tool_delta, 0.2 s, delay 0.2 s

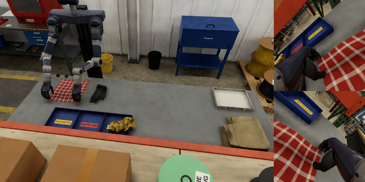R -798 1154 1137, 0 100 0, -12 0 -99, 50, tips 15 14 124, 21 80 126, 4 80 125, -12 80 122, -28 82 109. L -551 1154 1104, 0 100 0, 12 0 99, 50, tips 15 -14 124, 21 -79 125, 4 -79 125, -12 -80 121, -27 -82 110. Base. Camera 1183, -1 70 71, 100 2 0

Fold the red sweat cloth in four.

R502500508500500500499t500500500i500500500m500500500r500500500l500501500 L499495507501500500501t500500500i500500500m500500500r500500500l500500500 B500500500
